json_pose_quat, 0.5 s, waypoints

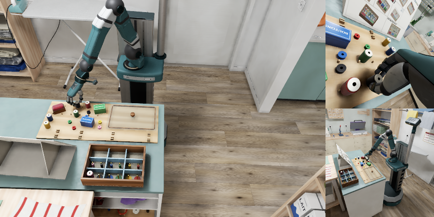R 400 -293 51, 0 0 -100, 73 -68 0, 25, tips 15 26 125, 21 66 126, 5 66 126. Base. Camera 1401 212 1133, -68 0 -73, -5 100 6
{"arm": {"position": [0.400, -0.293, 0.051], "rotation": [0.001, -0.917, -0.400, -0.001], "gripper": 0.025, "thumb": [0.015, 0.026, 0.125], "index": [0.021, 0.066, 0.126], "middle": [0.005, 0.066, 0.126]}, "base": [0.000, 0.000, 0.000]}

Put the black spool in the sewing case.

{"arm": {"rotation": [0.001, -0.917, -0.399, 0.000], "gripper": 0.006, "thumb": [0.016, 0.036, 0.122], "index": [0.021, 0.059, 0.124], "middle": [0.004, 0.061, 0.124]}, "base": [0.000, 0.000, -0.001]}
